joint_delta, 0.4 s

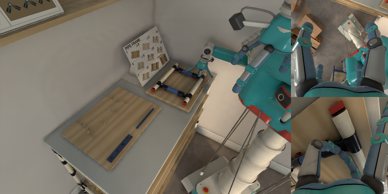R joints -49 14 56 118 48 -94 -97, -41 -598 851, 3 -6 -100, 68 73 -2, 3, tips 0 -8 110, 94 0 111, 0 8 110, -96 0 108. L joints 132 19 -76 42 -57 115 -31, 417 -17 1391, 0 0 -100, 0 -100 0, 126, tips 0 73 123, 73 0 123, 0 -73 123, -73 0 123. Torso joints 524. Base. Camera 770 129 1616, -33 -64 -70, -89 45 0

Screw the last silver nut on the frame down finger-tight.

R594442587500426418961505t500499501i503500498m500503502r501500500 L501499500497500501499500 B500500500
